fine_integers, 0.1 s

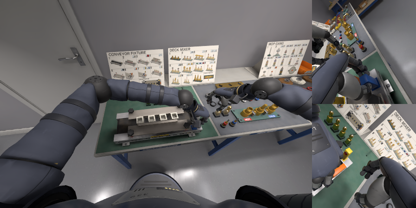R 476 -310 173, 0 -1 -100, 91 42 -1, 42, tips 15 18 124, 24 76 125, 6 75 126, -9 40 66, -22 39 59. L 405 -217 113, 1 -2 -100, -18 98 -2, 16, tips 16 -31 124, 24 -62 125, 6 -62 124, -10 -43 56, -22 -42 50. Base. Head 0 50. Camera 125 1 601, 64 0 -77, 0 -100 0
47642,-30960,17284,16917,26465,-134,4202,1470,1843,12446,2388,7550,12541,641,7541,12567,-950,4028,6572,-2156,3938,5915,40477,-21682,11313,-2777,31239,-384,1623,1563,-3061,12401,2400,-6153,12521,645,-6213,12415,-1001,-4323,5579,-2184,-4177,5049,0,0,0,-2,8739

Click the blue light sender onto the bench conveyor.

47773,-31025,17236,16924,26478,-135,4261,1421,1816,12459,2385,7581,12540,569,7607,12565,-953,4028,6579,-2137,3942,5893,40571,-21593,10295,-2792,31264,-248,144,1763,-5343,11599,2174,-4928,12167,545,-5313,12115,-1012,-4347,5562,-2148,-4178,5047,-5,0,-4,-7,8737
